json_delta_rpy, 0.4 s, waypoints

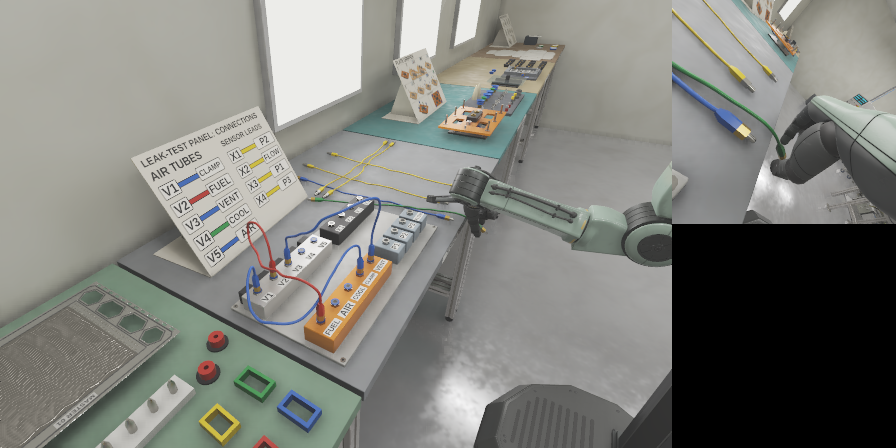R 452 -137 832, -17 -23 -96, 3 -97 23, 17, tips 19 31 149, 20 82 150, 8 52 89, -13 48 80. Base. Camera 322 808 1410, 45 -70 -55, -85 -53 -2

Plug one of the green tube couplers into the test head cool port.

{"arm": {"position": {"x": -0.1, "y": 0.2, "z": 0.2}, "rotation": {"roll": 0.1, "pitch": -0.1, "yaw": 0.1}, "grip": 0.07, "thumb": {"thumb_x": 0.0, "thumb_y": 6.0, "thumb_z": 0.0}, "index": {"index_x": 0.0, "index_y": -5.0, "index_z": 0.0}, "middle": {"middle_x": -0.1, "middle_y": 0.1, "middle_z": 0.3}, "ring": {"ring_x": 0.0, "ring_y": 0.0, "ring_z": -0.8}}, "base": {"forward": -0.3, "left": 0.0, "turn_left": 0.0}}
